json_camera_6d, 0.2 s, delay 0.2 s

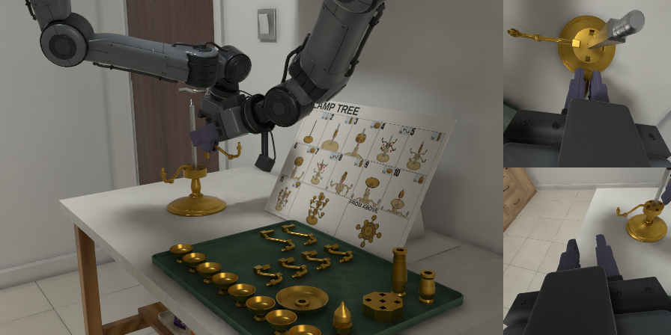R -91 -60 1090, -74 24 62, 59 -21 78, 27. L -101 -53 1377, -27 87 41, 54 -21 81, 11. Base. Camera 450, -2 -97 -25
{"right": {"position": [-0.091, -0.060, 1.090], "rotation": [-0.318, -0.948, -0.016, 0.588, -0.211, 0.781], "gripper": 0.027}, "left": {"position": [-0.101, -0.053, 1.377], "rotation": [-0.796, -0.444, 0.412, 0.540, -0.214, 0.814], "gripper": 0.011}, "base": [0.000, 0.000, 0.000]}

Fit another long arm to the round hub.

{"right": {"position": [-0.091, -0.060, 1.090], "rotation": [-0.318, -0.948, -0.017, 0.588, -0.212, 0.781], "gripper": 0.027}, "left": {"position": [-0.114, -0.032, 1.390], "rotation": [-0.802, -0.439, 0.405, 0.533, -0.219, 0.817], "gripper": 0.000}, "base": [0.000, 0.000, 0.000]}
